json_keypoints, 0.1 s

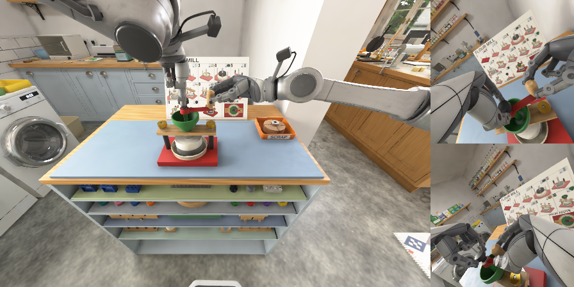R 555 15 220, -22 92 -32, 97 23 0, 17, tips 15 31 134, 26 63 135, 6 64 135, -12 46 60. L 534 98 221, 0 0 -100, -97 -22 0, 13, tips 15 -31 134, 16 -73 135, 7 -48 72, -11 -45 63. Camera 140 0 382, 77 1 -63, 2 -100 0
{"right": {"points": [582.1, -95.5, 258.4, 537.5, 10.8, 220.4, 573.1, 19.4, 220.2], "thumb": [15.3, 30.8, 134.3], "index": [25.8, 63.3, 135.5], "middle": [6.1, 63.7, 135.2], "ring": [-11.6, 46.3, 59.9]}, "left": {"points": [533.2, 97.4, 341.3, 517.4, 94.1, 221.2, 550.0, 101.7, 221.4], "thumb": [15.3, -30.5, 133.8], "index": [16.3, -72.9, 135.2], "middle": [7.1, -47.5, 71.5], "ring": [-10.7, -44.8, 62.7]}}

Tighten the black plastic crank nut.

{"right": {"points": [582.1, -95.3, 258.6, 544.7, 12.7, 220.5, 565.8, 17.8, 220.4], "thumb": [12.3, 55.7, 126.2], "index": [22.9, 48.4, 129.5], "middle": [6.4, 54.9, 131.1], "ring": [-11.1, 46.1, 60.1]}, "left": {"points": [533.6, 98.0, 340.6, 524.1, 98.3, 220.6, 544.1, 97.6, 220.7], "thumb": [15.3, -40.5, 131.0], "index": [17.6, -63.1, 133.1], "middle": [7.1, -47.5, 68.5], "ring": [-10.7, -45.5, 60.6]}}
